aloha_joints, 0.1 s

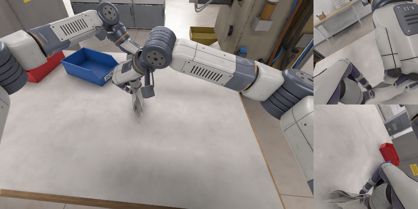R joints 83 13 -76 97 72 -64 -12, 518 131 124, 34 0 -94, 1 100 0, 0, tips 10 31 124, 18 42 122, 6 45 63, -10 43 56, -22 42 51. L joints 95 30 -92 64 130 -80 -55, 597 109 122, -20 0 -98, 0 100 0, 0, tips 17 -29 125, 18 -44 123, 7 -45 63, -10 -43 56, -22 -42 51. Torso joints 637. Base. Camera 129 7 484, 68 5 -73, 8 -100 0
[1.654, 0.515, -1.612, 1.111, 2.275, -1.390, -0.959, 0.00, 0.017, -0.029, 0.125, 0.018, -0.044, 0.123, 0.007, -0.045, 0.063, -0.010, -0.043, 0.056, -0.022, -0.042, 0.051, 1.456, 0.221, -1.323, 1.689, 1.253, -1.114, -0.203, 0.00, 0.010, 0.031, 0.124, 0.018, 0.042, 0.122, 0.006, 0.045, 0.063, -0.010, 0.043, 0.056, -0.022, 0.042, 0.051, 0.637, 0.000, 0.000, 0.000]

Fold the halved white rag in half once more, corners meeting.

[1.700, 0.463, -1.633, 1.085, 2.307, -1.391, -0.927, 0.00, 0.021, -0.074, 0.103, 0.025, -0.011, 0.099, 0.007, -0.044, 0.063, -0.010, -0.044, 0.055, -0.021, -0.041, 0.052, 1.483, 0.277, -1.288, 1.728, 1.309, -1.146, -0.225, 0.00, 0.019, 0.071, 0.104, 0.025, 0.012, 0.100, 0.006, 0.044, 0.063, -0.011, 0.042, 0.056, -0.021, 0.042, 0.051, 0.636, 0.000, 0.000, 0.000]
